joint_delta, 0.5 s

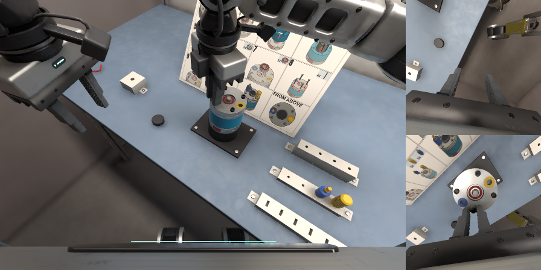R joints 82 19 -77 101 -96 101 143, 401 -25 147, 1 0 -100, -88 -48 -1, 16. L joints 106 59 -92 132 -75 94 -38, 313 199 195, 0 0 -100, -93 36 0, 50. Torso joints 380. Base. Head 0 57. Camera 110 0 440, 54 0 -84, 0 -100 0

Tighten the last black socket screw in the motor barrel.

R508505492502507490150500 B500500500 E500500
